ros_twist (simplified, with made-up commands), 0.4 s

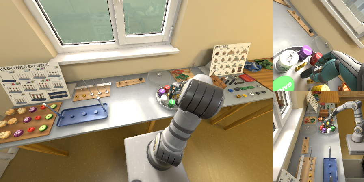R 411 -230 92, 1 0 -100, 100 7 1, 28, tips 13 19 105, 17 59 105, 4 60 105. Base. Camera 15 143 634, 64 -13 -75, -20 -98 0

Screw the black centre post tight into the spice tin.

twist: {linear: {x: 0.000, y: -0.002, z: -0.003}, angular: {x: -0.01, y: 0.00, z: 2.04}}
gripper: {position: 0.028}
thumb: {thumb_x: 0.000, thumb_y: 0.000, thumb_z: 0.000}
index: {index_x: 0.000, index_y: 0.000, index_z: 0.000}
middle: {middle_x: 0.000, middle_y: 0.000, middle_z: 0.000}
cmd_vel: {linear: {x: 0.000, y: 0.000}, angular: {z: 0.000}}
